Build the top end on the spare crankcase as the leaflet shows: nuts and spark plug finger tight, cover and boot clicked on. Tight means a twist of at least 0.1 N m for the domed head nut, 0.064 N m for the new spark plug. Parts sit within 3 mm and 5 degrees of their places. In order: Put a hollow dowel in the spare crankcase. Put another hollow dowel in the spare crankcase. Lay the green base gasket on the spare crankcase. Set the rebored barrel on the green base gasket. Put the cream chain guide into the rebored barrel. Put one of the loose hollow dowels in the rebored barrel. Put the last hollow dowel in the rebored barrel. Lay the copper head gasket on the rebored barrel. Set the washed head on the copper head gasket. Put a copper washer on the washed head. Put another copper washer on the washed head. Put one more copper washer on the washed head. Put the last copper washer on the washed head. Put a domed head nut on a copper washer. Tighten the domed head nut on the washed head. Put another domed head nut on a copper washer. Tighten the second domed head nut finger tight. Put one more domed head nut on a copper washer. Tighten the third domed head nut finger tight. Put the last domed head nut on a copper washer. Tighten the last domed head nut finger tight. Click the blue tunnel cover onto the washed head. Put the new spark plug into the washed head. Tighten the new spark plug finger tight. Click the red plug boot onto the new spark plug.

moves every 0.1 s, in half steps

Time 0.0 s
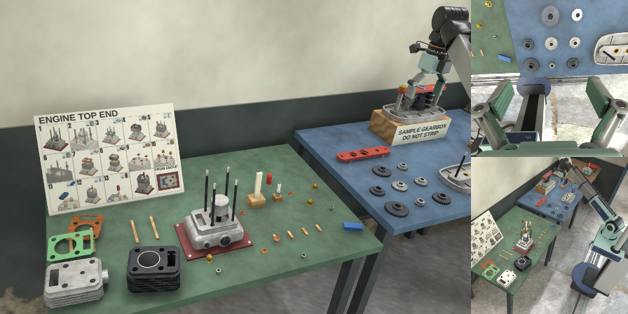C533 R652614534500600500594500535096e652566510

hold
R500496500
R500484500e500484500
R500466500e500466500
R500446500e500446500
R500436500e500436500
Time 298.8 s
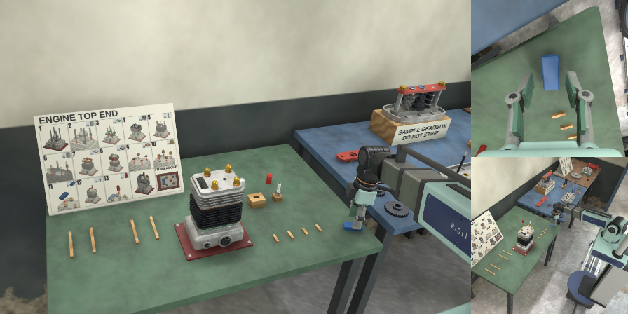C533 R607702489500600500495500400045e610639465

R501524498
hold
R500504500
R500500500500500500467
hold
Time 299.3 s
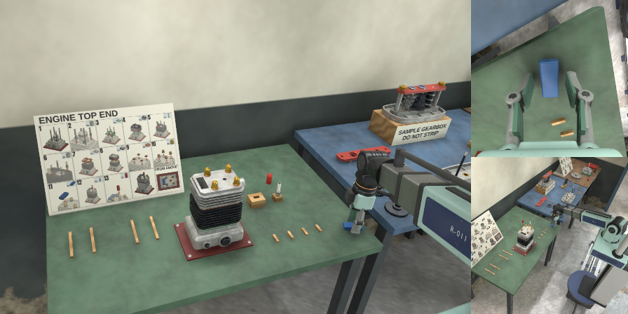C533 R608705489500600500495500400045e610641465

R500500500
hold
hold
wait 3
R492460498500486500500
R479418497500470500500
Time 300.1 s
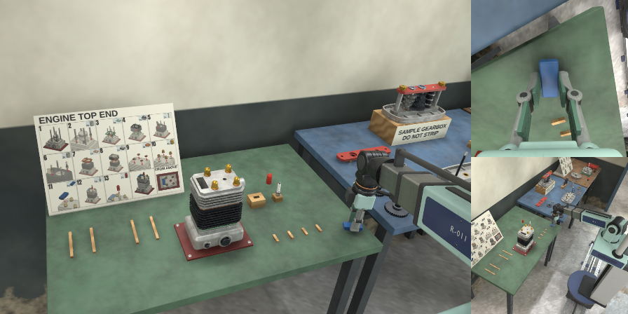C533 R607704489500600500497500400024e610640465

R459380494500452500500
R439364490500440500500
R418364487500428500500
R401370486500420500500
R387380483500414500500
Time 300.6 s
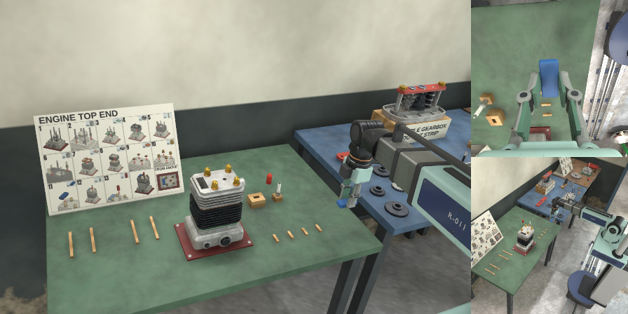C533 R597681487500600500533500406024e599618462

R379388482500412500500
R370396480500408500500
R366402481500406500500
R360410480497404501500
R356416478497406501500
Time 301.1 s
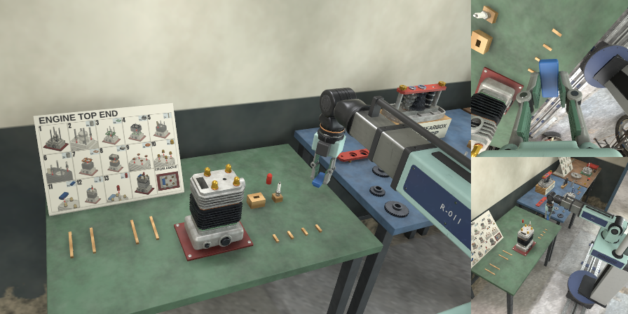C533 R568656483500600501587500450024e577600459

R353422479497408501500
R350428478499412502500
R347436479499418502500
R345442478499424502500
R342450476500434500500
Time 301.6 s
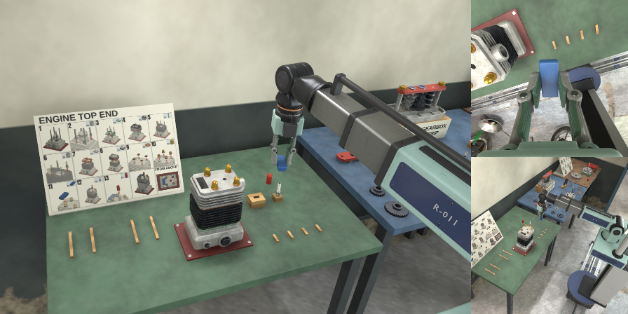C533 R540643479500600500600500505024e550588457

R340460475500444500500
R337476476499464502500
R339494477
R343524477499494502500
R356552478
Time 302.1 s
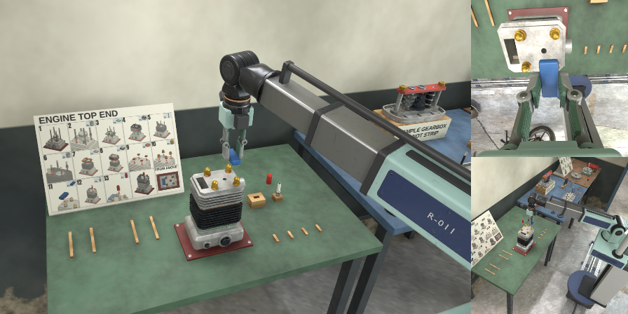C533 R504637473500600500594500535024e520584455

R391582483
R428598489
R465576495
R486542496
R496514498
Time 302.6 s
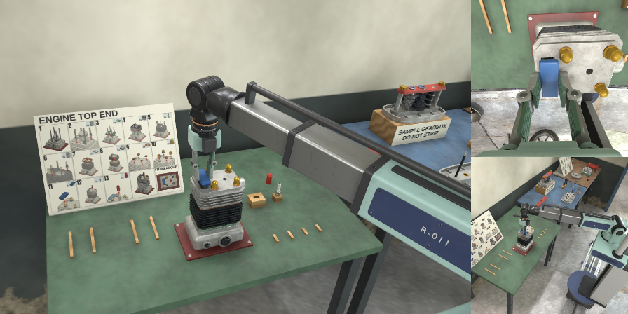C533 R489653471500600500594500535024e506597454

hold
hold
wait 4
R500506500
R500514500
hold
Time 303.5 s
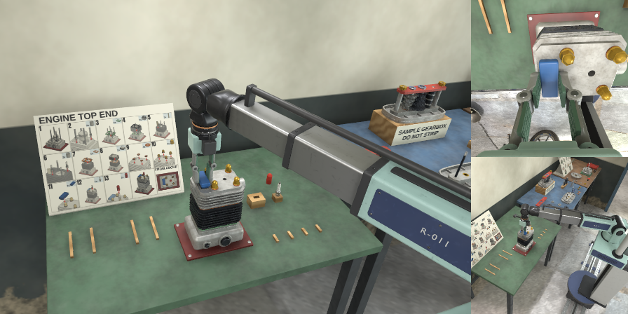C533 R489654471500600500594500535024e507598454

hold
hold
hold
R500508500
R500514500
R500514500
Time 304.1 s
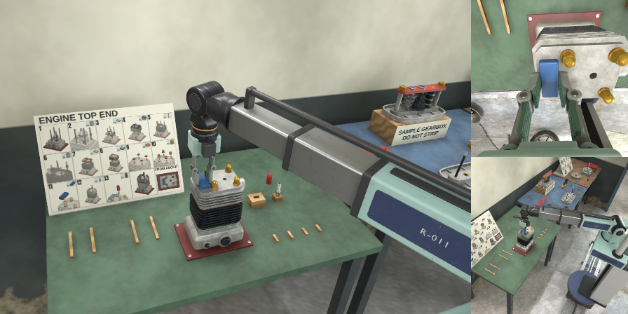C533 R488655471500600500594500535024e507599454

hold
R500504500
R500496500
hold
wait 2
R500498500
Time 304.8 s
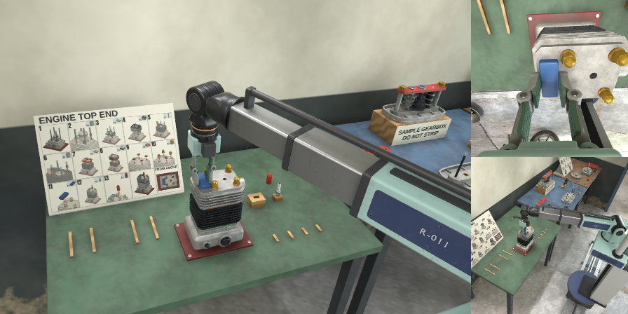C533 R488655471500600500594500535024e507599454

R500500500500500500514
R500500500500500500509
hold
hold
hold
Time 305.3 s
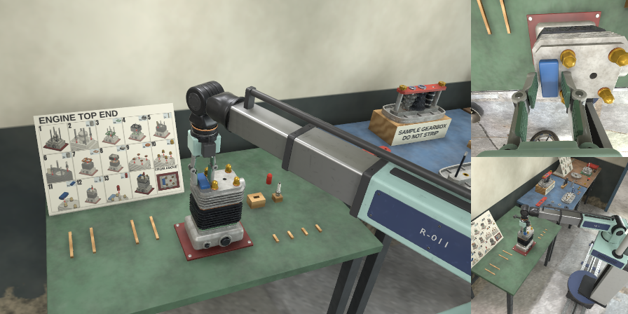C533 R488655471500600500594500535033e506599454

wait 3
R500468500500498500500
R505436504500494500500
R529412524500478500500
R558412546500462500500
R588446571500446500500
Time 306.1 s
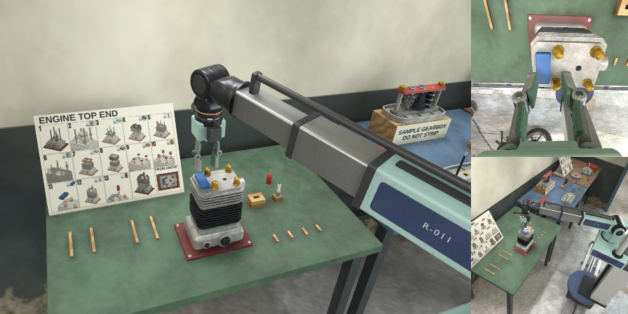C533 R492644474500600500590500544033e510589456

R607484584500438500500
R615522590500430500500
R616544593500424500500
R612560591501420498500
R611570588503418499500
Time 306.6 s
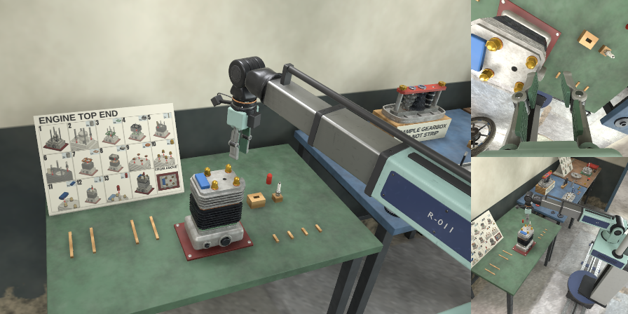C533 R515647492500600499557501582033e529592472

R608576587503416499500
R607582584500416500500
R601586581500418500500
R599594578500422500500
R594600574503426499500
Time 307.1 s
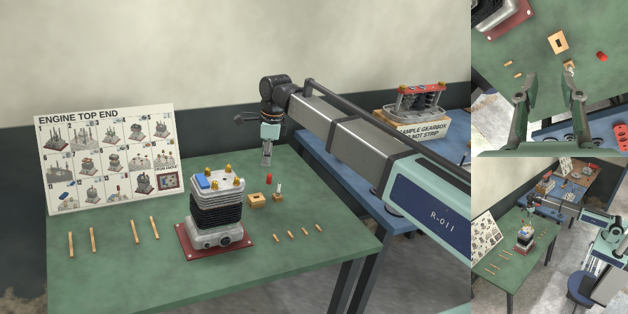C533 R536664510500600499502501600033e548606488

R589606569503432499500
R571606557503444499500
R552596541500456500500
R529566522500474500500
hold
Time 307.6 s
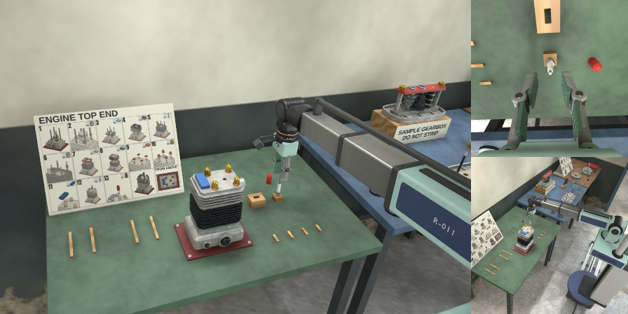C533 R550684521500600500464500593033e560624498

hold
R500502500
hold
hold
R500514500500492500500
R502528501500486500500
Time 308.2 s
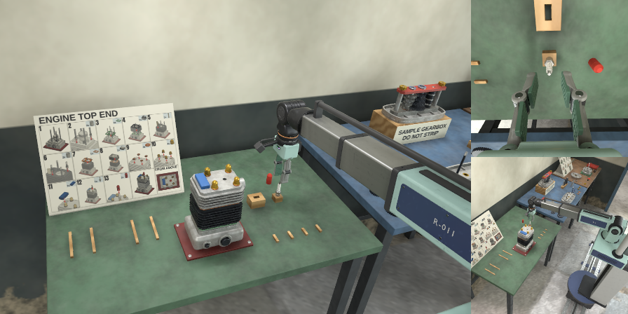C533 R551686521500600500462500593033e560626498

R502544501500486500500
R502552501
R500554500
R500554500
R500544500
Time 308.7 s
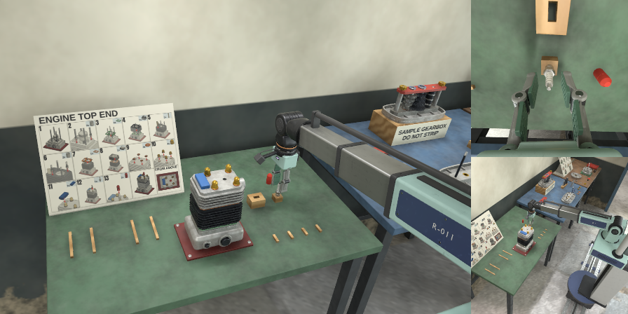C533 R551696521500600500457500590033e560635498

R500530500
R500518500
hold
hold
R500500500500500500475
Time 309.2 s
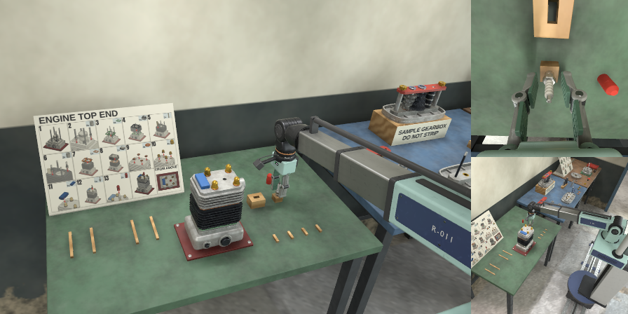C533 R551700521500600500457500590033e560638498

hold
hold
hold
hold
hold
R500476500
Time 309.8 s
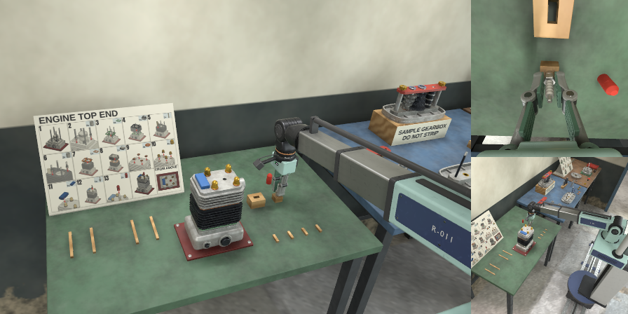C533 R551700521500600500457500590015e560638499

R500454500
R498432499500498500500
R495422496500492500500
R481404483500476500500
R465386466500458500500
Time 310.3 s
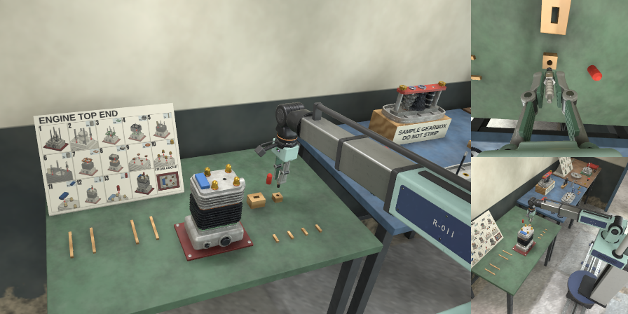C533 R550685520500600500450500587015e560627498

R444376448500440500500
R431374435500426500500
R421380427500418500500
R415386422500412500500
R410394417500408500500
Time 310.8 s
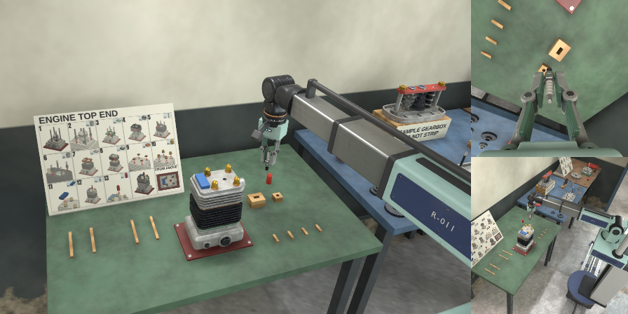C533 R536662508500600501416500554015e548605485

R406400413498404499500
R401406409498406499500
R398416405500408500500
R394436401499414502500
R394462399499420502500
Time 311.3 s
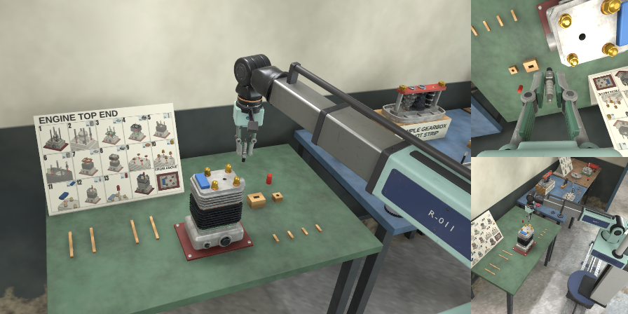C533 R516643489500600501401500490015e530588468

R412510418497432501500
R437548440498448499500
R466554469500468500500
hold
hold
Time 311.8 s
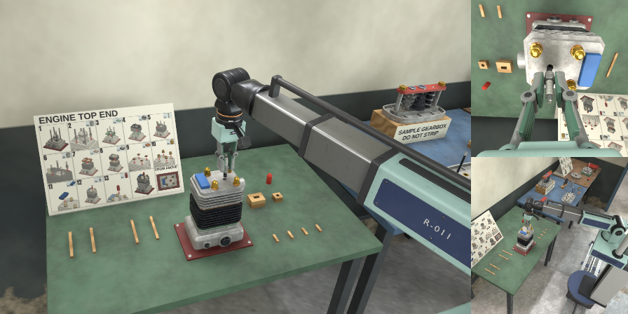C533 R503648477500600500410500456015e520593458

hold
hold
R500504500
R498508499
R498514499
R498520499
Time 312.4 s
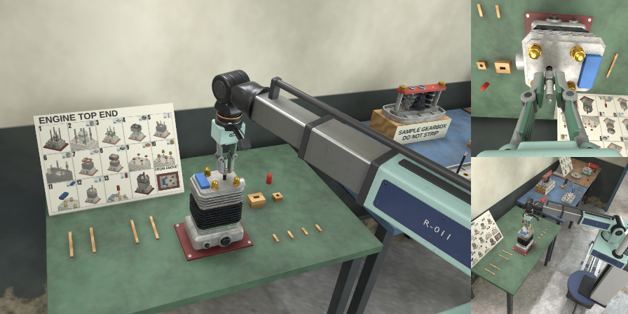C533 R503650477500600500410500456015e520594458

R500522500
R500522500
R500516500
hold
hold
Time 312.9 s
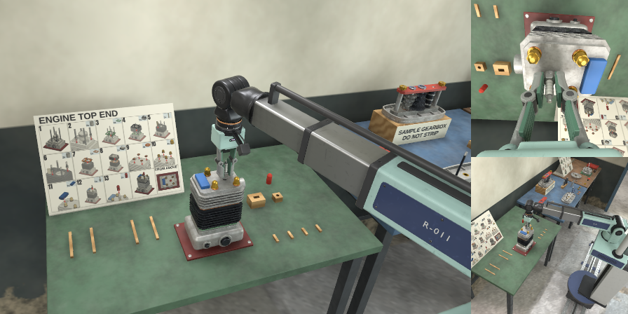C533 R503653477500600500410500456015e520597458

R499504502500546500500
R499504502500592500500
R499504502500628500500
R499504502500642500500
R499504502500646500500
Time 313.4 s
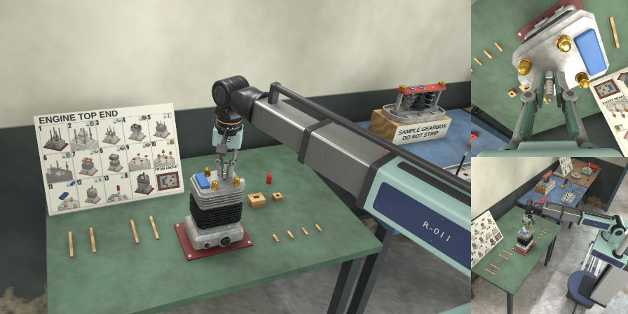C533 R503653477500600500401500513015e520597458

R499504502500648500500
R499504502500646500500
R499504502500646500500
R499504502500648500500
R499504502500648500500
